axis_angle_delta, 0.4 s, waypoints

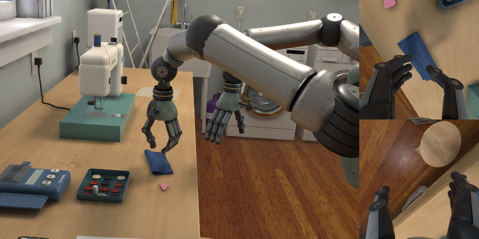R 613 -97 74, 0 0 -100, 0 100 0, 126, tips 0 -75 145, 23 74 147, 0 74 147, -23 74 147. L 669 154 70, 0 -1 -100, 92 39 -1, 29, tips 0 24 145, 23 -22 146, 0 -23 147, -23 -22 147. Camera -251 1005 556, 67 -68 -30, -69 -72 7

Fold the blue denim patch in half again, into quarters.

right position: 0.0 0.0 0.0; rotation: 0.04 -1.00 0.02 0.1
left position: -0.3 1.5 0.1; rotation: -0.01 -0.01 -1.00 28.9; gripper: 3.0; thumb: 0.0 0.0 0.0; index: 0.0 0.0 0.0; middle: 0.0 0.0 0.0; ring: 0.0 0.0 0.0
